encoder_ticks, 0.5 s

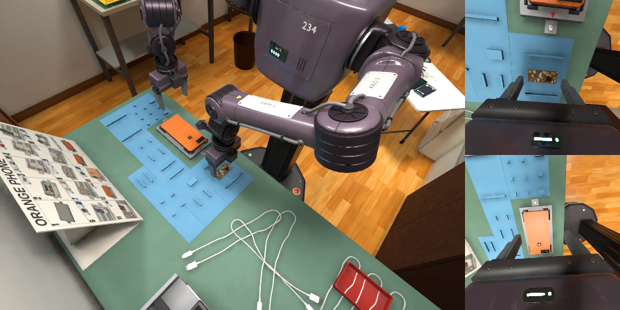R joints 120 70 -121 132 -81 5 59, 352 -273 144, 0 0 -100, -100 -2 0, 89. L joints 95 9 -113 104 -67 -1 95, 375 -10 39, 0 0 -100, -100 -2 0, 78. Torso joints 740. Base. Camera 677 269 719, -43 -35 -83, -69 72 6
3411,2840,673,3551,1124,2109,2720,89,3128,2152,758,3230,1285,2040,3125,78,740,0,0,2048

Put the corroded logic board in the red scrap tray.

3410,2840,673,3550,1125,2108,2719,89,3122,2150,754,3225,1289,2033,3122,78,740,0,0,2048
